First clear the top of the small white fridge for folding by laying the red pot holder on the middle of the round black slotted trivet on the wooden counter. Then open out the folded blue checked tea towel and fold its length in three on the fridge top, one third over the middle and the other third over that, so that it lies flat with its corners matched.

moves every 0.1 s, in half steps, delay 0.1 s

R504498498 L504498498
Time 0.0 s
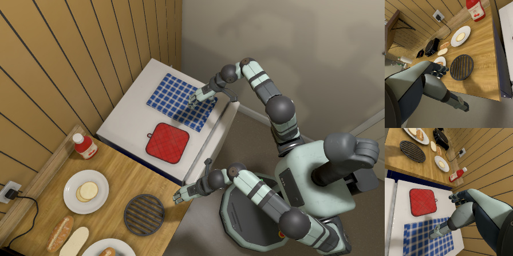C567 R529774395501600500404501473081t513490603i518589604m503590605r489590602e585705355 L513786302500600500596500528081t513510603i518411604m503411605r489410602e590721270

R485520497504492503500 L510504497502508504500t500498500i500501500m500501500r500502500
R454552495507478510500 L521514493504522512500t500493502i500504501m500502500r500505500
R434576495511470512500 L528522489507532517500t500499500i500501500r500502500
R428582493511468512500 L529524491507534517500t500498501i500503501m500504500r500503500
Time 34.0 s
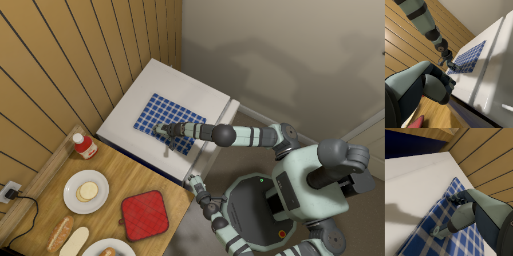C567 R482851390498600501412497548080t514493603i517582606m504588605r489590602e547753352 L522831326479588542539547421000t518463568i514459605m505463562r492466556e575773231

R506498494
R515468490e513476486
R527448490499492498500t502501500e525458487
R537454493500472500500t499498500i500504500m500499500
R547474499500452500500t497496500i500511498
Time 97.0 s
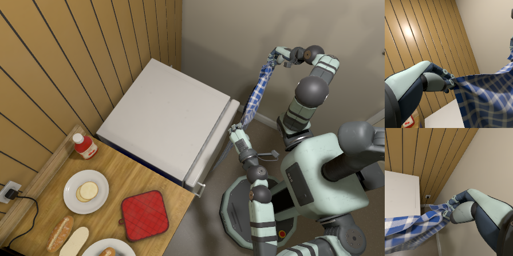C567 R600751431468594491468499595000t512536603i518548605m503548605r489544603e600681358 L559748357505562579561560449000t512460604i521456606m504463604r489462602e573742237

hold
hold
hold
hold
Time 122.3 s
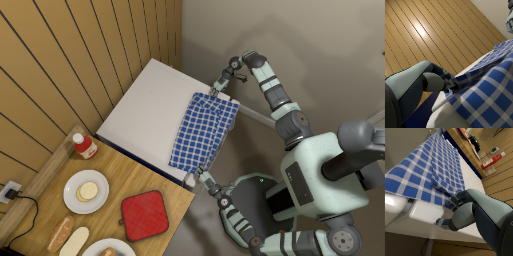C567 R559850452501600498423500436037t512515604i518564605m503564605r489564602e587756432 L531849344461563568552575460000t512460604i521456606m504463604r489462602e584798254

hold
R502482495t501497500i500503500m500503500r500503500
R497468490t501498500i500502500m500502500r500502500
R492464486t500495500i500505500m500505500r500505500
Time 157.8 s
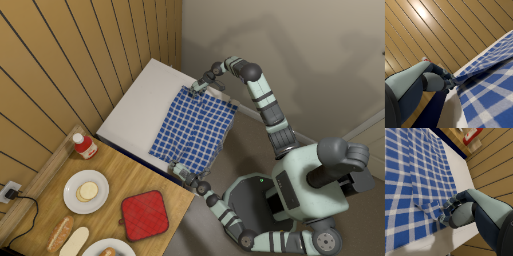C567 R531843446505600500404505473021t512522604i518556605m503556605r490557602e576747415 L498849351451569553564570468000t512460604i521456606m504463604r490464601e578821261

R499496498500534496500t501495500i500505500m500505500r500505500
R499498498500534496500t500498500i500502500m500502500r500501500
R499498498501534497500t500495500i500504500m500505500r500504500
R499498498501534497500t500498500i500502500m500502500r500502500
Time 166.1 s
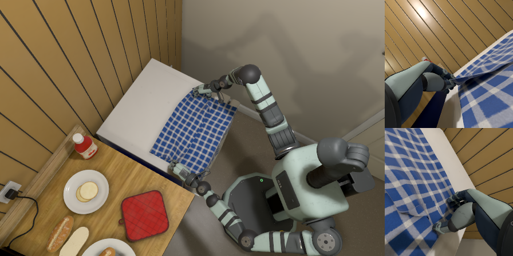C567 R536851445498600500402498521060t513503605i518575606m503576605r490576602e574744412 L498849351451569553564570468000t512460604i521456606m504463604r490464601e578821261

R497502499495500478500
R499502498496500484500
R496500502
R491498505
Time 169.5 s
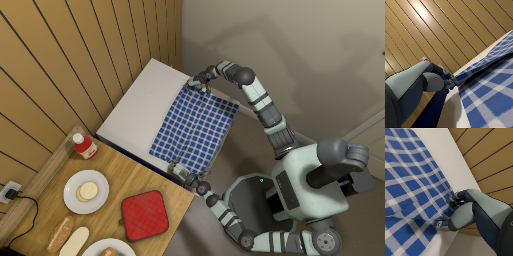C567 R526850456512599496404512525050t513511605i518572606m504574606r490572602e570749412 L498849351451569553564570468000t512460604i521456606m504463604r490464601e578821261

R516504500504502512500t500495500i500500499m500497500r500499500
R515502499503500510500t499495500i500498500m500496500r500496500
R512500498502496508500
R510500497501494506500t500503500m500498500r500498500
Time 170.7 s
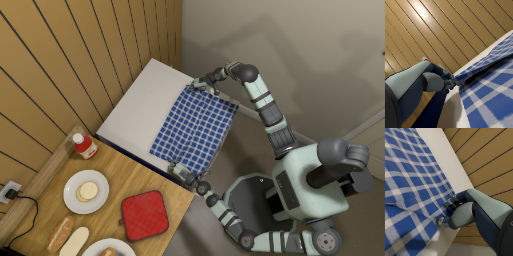C567 R530851455499600500401499514027t513519605i517558606m504559605r490559603e574750416 L498849351451569553564570468000t512460604i521456606m504463604r490464601e578821261

R504496495500488500500t500505500m500496500
R504498495500490500500t500505500i500495500m500495500r500495500
R504498495500490500500t500505500
R504496495500490500500t500505500i500495500m499495500r500495500
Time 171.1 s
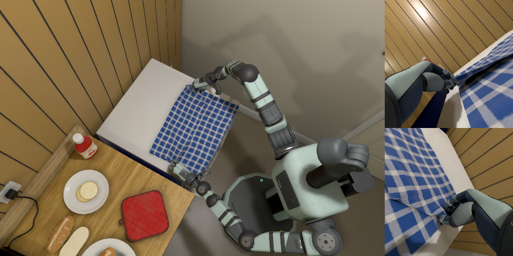C567 R531851454499600500400499506016t513524605i517553606m504553605r490553603e575751417 L498849351451569553564570468000t512460604i521456606m504463604r490464601e578821261

R503496494500492500500t500502500i500498500m499500500r500495500
R503496494500494500500t500506498i500495498m500498499r500494500
R503496494500498500500t500502500i500498500m500499500r500498499
Rt500505500i500495500m500495500r500496499
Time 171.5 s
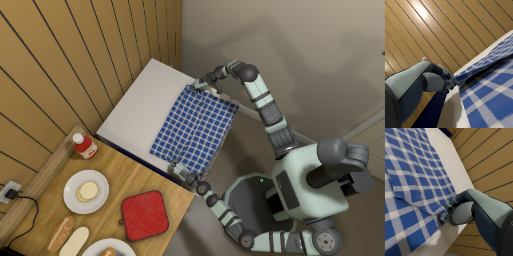C567 R531850454500600500400500500008t513529604i517548605m503551605r490547603e575752417 L498849351451569553564570468000t512460604i521456606m504463604r490464601e578821261

Ri500497501r500494500
Rt500504500i500495500m500495500r500496500
Rt500505500i500494499m500495500r500495500
R504492498501498506500t500505500i500494499m500495500r500495500
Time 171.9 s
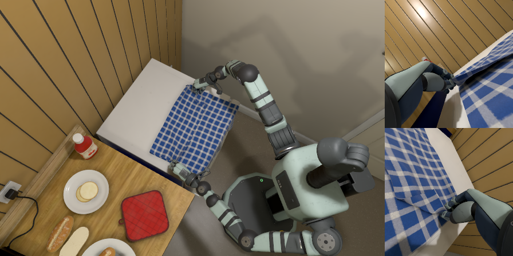C567 R531850453500600500400500501000t513533605i517545606m503546605r490543602e575751417 L498849351451569553564570468000t512460604i521456606m504463604r490464601e578821261

R509484500501494515500t500506500i500494498m500495500
R516478500499490523500t500508499m500494500
R521472500498490530500t500509498m500498499e521518523
R519474501500492525500t501517494i499490496m501495497e511518517
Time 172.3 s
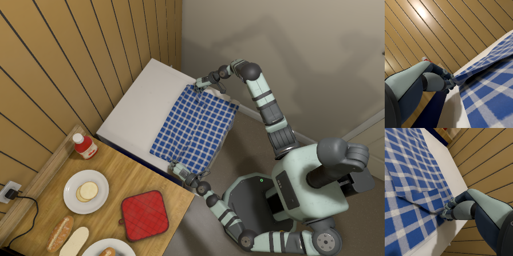C567 R532847454487599499401487496000t513533606i518543606m503542607r490538603e578752419 L498849351451569553564570468000t512460604i521456606m504463604r490464601e578821261

R512486501499496512500t502524491i498486494m501493496e504512507
Rt502524490i498485493
Ri497486494
hold
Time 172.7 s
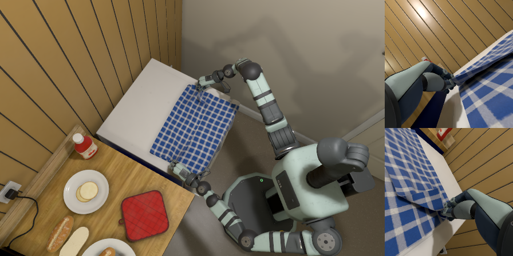C567 R534845454479598498402479493000t513537605i519543606m503541606r490538602e579754421 L498849351451569553564570468000t512460604i521456606m504463604r490464601e578821261

hold
L504498498
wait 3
R496484500503492501500 L494476506499494503500
R489470501506482499500 L484454513498490505500
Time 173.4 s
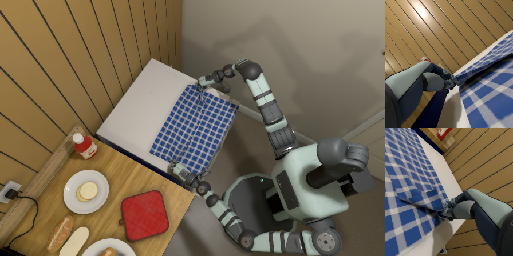C567 R534845454479598498402479493000t513538605i519543606m503541606r490538602e579754421 L498849351451569553564570468000t512460604i521456606m504463604r490464601e578821261

R486464503508478498500 L480442518498488505500
R487466505506478499500 L481444515498488505500
R488466504506476499500 L482444512499488507500e494480531
R492466502506476499500 L483442511499490507500e496480530
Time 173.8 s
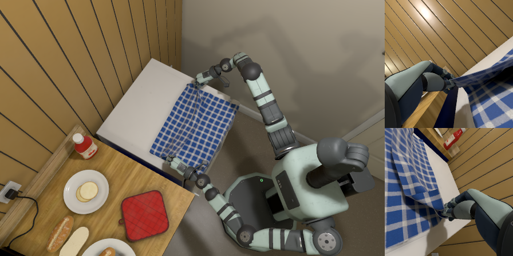C567 R530838455480598500405481476000t513538605i519543606m503541606r490538602e579753420 L493837354444568547564572472000t512460604i521456606m504463604r490464601e576816265

R496464500508478498500 L490442510498490505500e493476524
R497464499509478500500 L491440509496492505500e491472521
R499460498509476500500 L495438507495492503500
R502462499508476498500 L497440506495492503500
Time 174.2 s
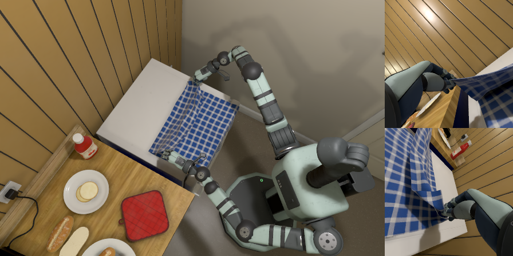C567 R528830456481598502410484459000t512538605i519543606m503541606r490538602e579752420 L489825357438566542562574475000t512460604i521456606m504463604r490464601e574811270

R506464499510478497500 L500442504495492503500
R508468498508480498500 L504450503496494502500
R511470494508482498500e514494504 L508458498496496502500
R512476493508484498500e514492504 L512466496496496502500
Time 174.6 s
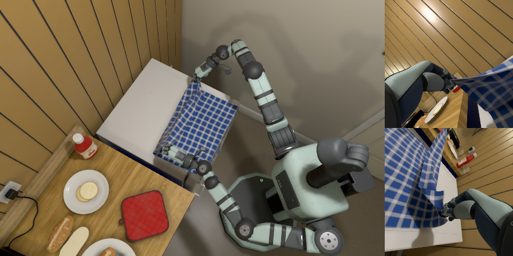C567 R529823456483598505418488444000t512538605i519543606m502541606r490538602e581751420 L489814358435567537563574476000t512460604i521456606m504463604r490464601e572805271

R511482494e512494505 L509478495
R505492497502496499500e505504504
hold
hold
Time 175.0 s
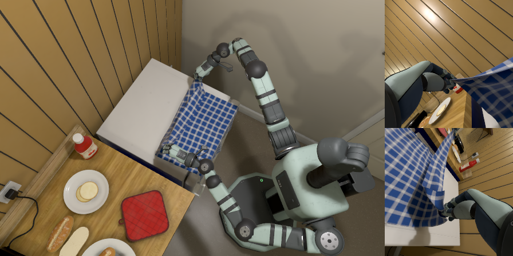C567 R530821455483598507421491439000t512539605i519543606m502541606r490538602e583749420 L489810357434567535563574476000t512460604i521456606m504463604r490464601e572803270

hold
hold
R504498495
hold
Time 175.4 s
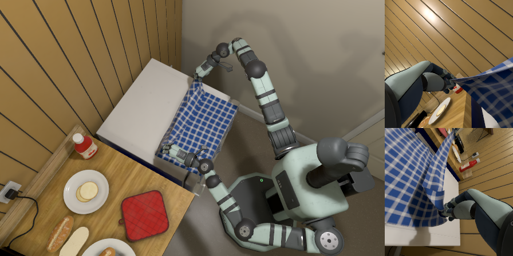C567 R530821455483598507421491439000t512539605i519543606m502541606r490538602e583750420 L489810357434567535563574476000t512460604i521456606m504463604r490464601e572803270

R503498496
hold
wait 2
R517510493501496502500 L518516490502502499500
R531524486502494504500e507498505 L534536484502504499500
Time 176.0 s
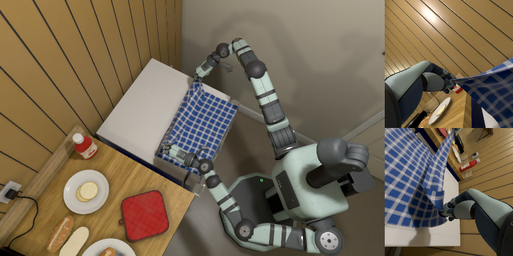C567 R530821455483598507421491439000t512539605i519543606m502541606r490538602e582749420 L490811357434567535562574476000t512460604i521456606m504463604r490464601e572803270

R538532482502492504500e509500504 L539546479504506498500e509536466
R535530481502490504500 L539544479504506500500e511536469
R534532484502492504500 L537546480503506501500e511532469
R532532487502492504500 L536544483502504499500e511526474
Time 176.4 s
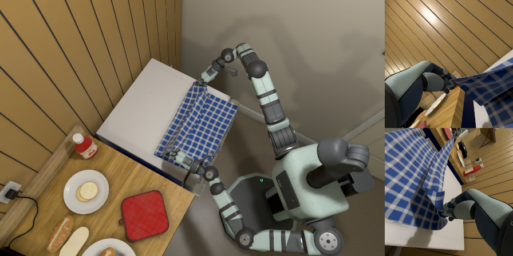C567 R537828452480598507426490434000t512539605i519543606m502541606r490538602e583749420 L498821353436566539562574475000t512460604i521456606m504463604r490464601e573810263

R530532488501492502500 L534546484502504499500e510526476
R527530487501494502500 L533542485502506499500e511524478
R526528488503494501500e505510509 L530540484502506499500
R526528488503494501500e512506509 L531538486502506499500
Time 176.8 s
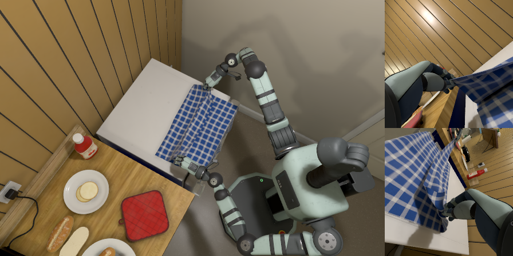C567 R543835449478597507429489430000t512539605i519543606m502541606r490538602e583751421 L505831350439567542562574474000t512460604i521456606m504463604r490464601e576815257

R524526489501494502500 L527538487502506499500
R520526491501496502500 L526536488502506499500
R519524492503496501500 L522534490502504499500
R517524493503496501500 L519532490502504499500
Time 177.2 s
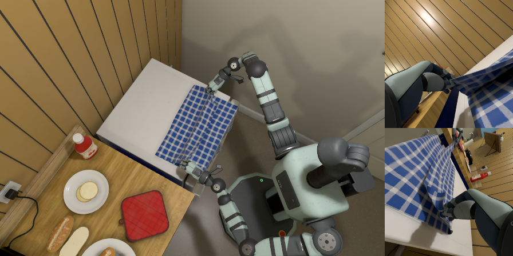C567 R547841448477597507432489428000t512539605i519543606m502541606r490538602e584753423 L510839348441567546561574472000t512460604i521456606m504463604r490464601e578819252

R515522494501496502500 L518530490502504499500
R513520495 L516528491
R512518496500498500500 L514526492502502499500
R512518496 L512524493502502499500
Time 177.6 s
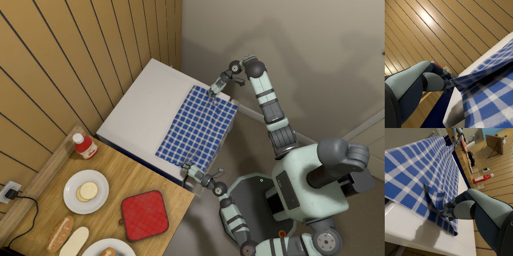C567 R550846447476597507434489426000t512539605i519543606m502541606r490538602e584756425 L513845347443566548561574471000t512460604i521456606m504463604r490464601e580822250

R511518494500498500500 L512524493502502499500e512518501
R509518495 L511522494
R506510499 L507512496
hold
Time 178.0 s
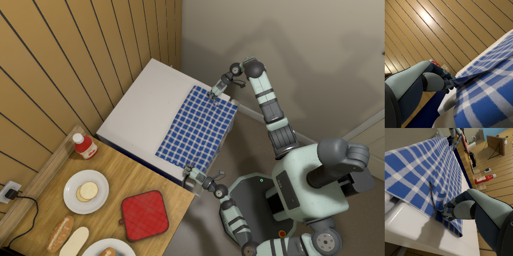C567 R552850446476597507435489425000t512539605i519543606m502541606r490538602e584759426 L515851345444566549562573471000t512460604i521456606m504463604r490464601e582825250

R504498498
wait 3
R502498499
R500498500
R502498499501498502500 L502498499
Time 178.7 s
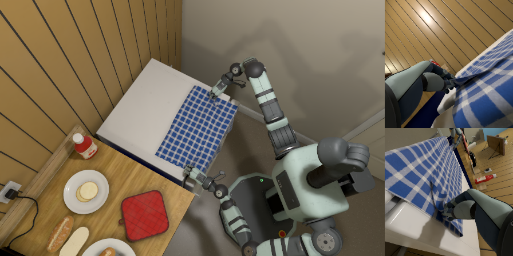C567 R552850446476597507435489425000t512539605i519543606m502541606r490538602e584759426 L515851346444566549562573471000t512460604i521456606m504463604r490464601e582825250

hold
hold
R502498499
R504500500501502497500t502518493i498488495m501495497r500501500 Lt502485493i495514494m500502499r500499500
R509500500503504494500t502508497i498495498m501500499r499505500 L504496498t501495497i496507497m500497500r499494501
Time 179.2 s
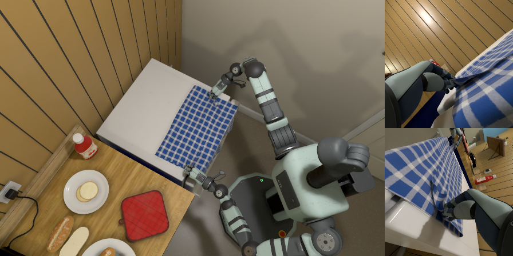C567 R552850446476597507435489425000t512539605i519543606m502541606r490538602e585759426 L515851346444566549562573471000t512460604i521456606m504463604r490464601e582825250

R512500501503504494500t501500499i498499499m501501499r500505500 Lt500502499i496503498m500495501r499493501
R513498500503504494500t500494500i496504500m501505500r500506499 L505494497t500508501i496497500m500491502r500493500
R515498499505504493500t501498500i498498499m501500500r500501500 L505494497t501506501i498501499m500494502r500496500
R516498496505506493500t501496500i499500499m500503500r500504500 L506494494t501511502i497498499m500491502r500495500
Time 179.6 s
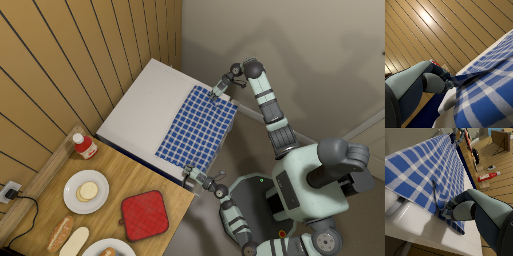C567 R554851447481598510432494427000t512535605i518546606m503544606r490543602e583757425 L516850346444566549562573471000t512460603i519454606m504461603r490457602e582825250

R517498493503508494500t501498499 L507494492t500511502i497500499m499491503
R519500492502508495500t501494499i499504499m500506499r500506500 L509494491t501516502i497496498m499487503r500493500
R521498493503508496500t501498499i500501499m500502500r500502500 L511494492i498501498r500497500
R522498495501510497500t500496500i500505500m500504500r500504500 L515494490t500506500i499496499m500493501r500495500
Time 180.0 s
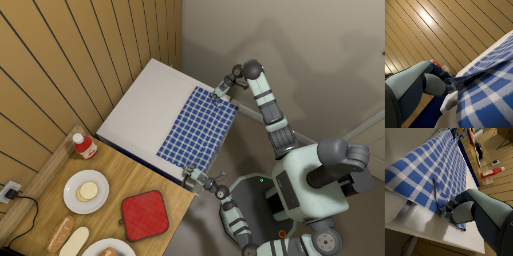C567 R557851446486598513428499430004t513531604i517547605m503548605r490548602e581755422 L517849344444566549562573471009t513472605i516451605m503451605r490451602e582825248

R522498495500510496500r500503500 L519494490t499500500m500498500
R525498496500510496500t499494501i500507501m500506500r500506500 L518496488t499501500i501494501m500497500r500494500
R526498497503510496500t500497500i500504500m500503500r500504500 L518496488t500501500
R526498502503510496500t500494500i500505500m500506500r500506500 L518496488t500505500i502492501m500494500r500493500
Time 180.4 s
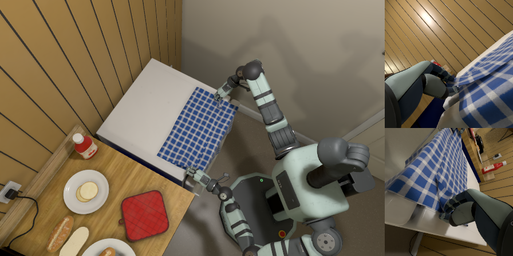C567 R562851445490598515423502436013t513527605i517552605m503552605r490552602e580753421 L520848342444566549562573471016t512476605i516447605m503446606r490447602e583825245

R530498504503510496500t500498500i500502500m500502500r500502500 L517490493502502499500t500502500i501497501m500498500r500497500
R531498506501510497500t500495500i500504500m500505500r500505500 L515482503501506497500
R532496508501510497500t500498500i500502500m500502500r500502500 L513476511500508496500t500497500i500503500m500503500r500503500
R533498511503510496500t500495500i500505500m500505500r500505500 L511476512500508496500e494490497
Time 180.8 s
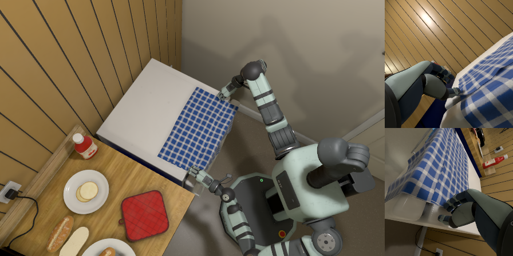C567 R568851447494598517419505442021t513523604i517556605m503556605r490557602e581752421 L523846342446567551562573470023t512478605i518443606m503443606r490442602e583824242

R533498514503508496500t500498500i500502500m500502500r500502500 L509482516498508496500t500495500i500504500m500504500
R533496514503506496500t500495500i500505500m500505500r500505500 L506494524497508495500t500496499i500502499m500502499r500504500
R525488512502504499500t500498500i500502500m500502500r500502500 L502502533497508495500t501492498i500505499m501503499r500506500
R514476508t500495500i500505500m500505500r500505500 L501508536499508494500t500497500i500503500m500504500r500502500
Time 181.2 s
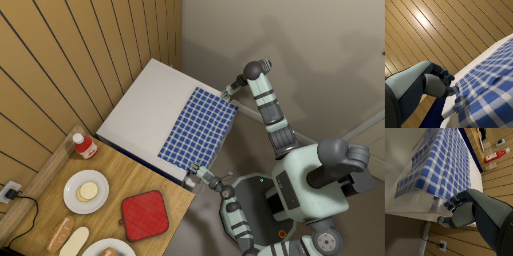C567 R575850450497598519416508447029t513519604i517560605m503560605r489561602e582753422 L525844347452570553563570466014t513473604i517447605m503447605r490446602e581821243

R504464507t500498500i500502500m500502500r500501500 L503508535499506494500t500497500i500503500m500505500r500503500
R494456506t500495500i500505500m500504500r500504500e506470485 L502506533497506495500i500503500m500505500r500504500
R493462504t500493500i500507500m500506500r500507500e509470488 L502504524498506496500t500497500i500505500m500505500
R496478502t500490500i500510500m500510500r500510500e506484494 L501500511499504498500t500497500m500505500r500504500
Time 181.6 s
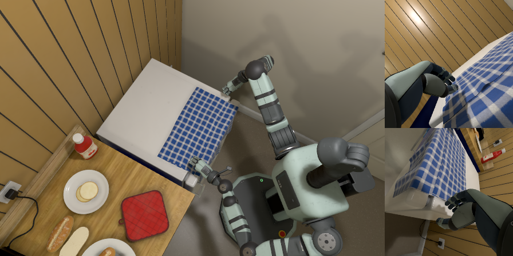C567 R574843452497598519416508447037t512515604i517564605m503564605r489564602e583749420 L524846354457572554564567461006t513470604i517451605m503452605r490451602e579820249

Rt500488500i500511500m500511500r500511500e502496499 Lt500497500i500504500m500505500r500505500
Rt500489500i500510500m500510500r500510500 Lt500496500i500505500m500504500
R504500498500500500500i500506500 Lr500504500
R504498498 Lt500496500
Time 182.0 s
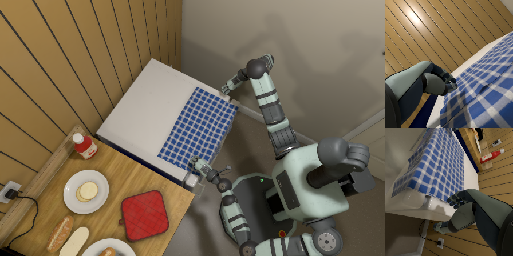C567 R574841452497598519416508447062t512502605i517577605m503576605r489577602e584747420 L524846355458573554564566460000t513466604i518455606m503457605r490456602e579820250

Lt500496498i500503498m500502499
Lt501489496i499507497m500504498
Lt501489496i499508497
Lt500497499i500503499m500501499
Lm501500500
hold
R494500494t500499500i500502500m500502500r500501500 Lt501497499
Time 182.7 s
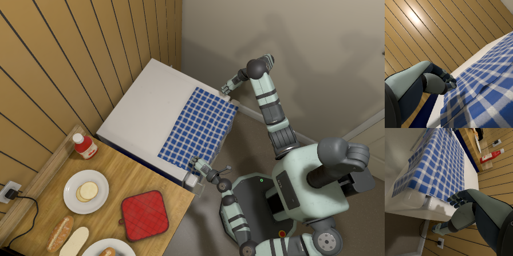C567 R574841452497598519416508447066t512500604i517578605m503578605r489579602e584747419 L524846355458573554564566460000t512464604i518457605m503459605r490458602e579820250

R460500476499492503500
R423502458497484504500r500502500
R404502450497482504500t500498500i500502500m500502500r500502500 L501500497
R401502447496482505500r500502500
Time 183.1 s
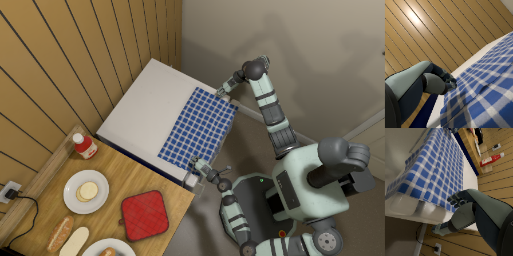C567 R565842448495598518419506442069t512499604i518580605m503580605r489580602e580746417 L525846355458573554564566460000t513465604i518457605m504459605r490458602e579820250

R402500449496482505500t500497500i500502500m500503500r500503500
R405500451496482505500t500499500m500502500r500502500 L505498497
R404502450496480505500t500498500i500502500m500503500r500503500 L512504489500498500500t500497499
R403502448496480505500 L520508478500494500500e511516487
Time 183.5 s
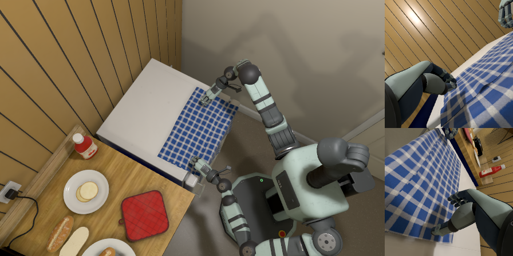C567 R543843437490599514427502432074t512496604i518582605m503582605r489583602e574745411 L524846355458573554564566460000t513465604i518457605m504459605r490458602e579820250

R406506449496484505500t501497500i500503500m500502500r500502500 L525510475500494500500
R412512450498486505500 L524512473500494500500
R423524455499492503500i500501500 L522512474500494500500
R435530460 L523512476500494500500
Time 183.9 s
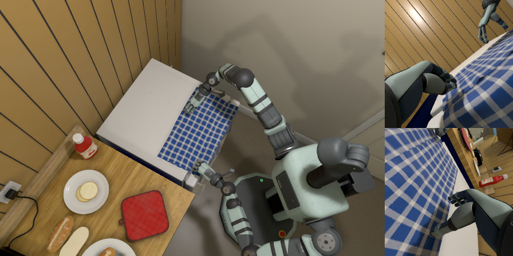C567 R523845426486598510436498423079t513493604i518586605m503585605r489585602e568748409 L529848350456573552565566463000t513465604i518457605m504459605r490458602e581823246

R464526476 L516512484
R491516491 L510514493
R502512499 L505516497
R502510499 L506514499
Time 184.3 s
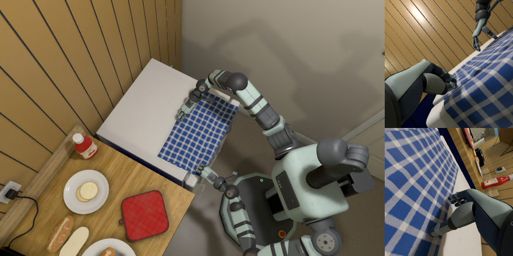C567 R513850421485599509437498422079t513493604i518585605m503585605r489585602e563753408 L531851347455573551567566465000t513465604i518457605m504459605r490458602e583824244

R498506501 L501506502
R495500503 L493502504
R488498507 L483498507t501494498i499505499m500503499r500504500e499504514
R480498509 L478494510t502487495i499508497m500505498
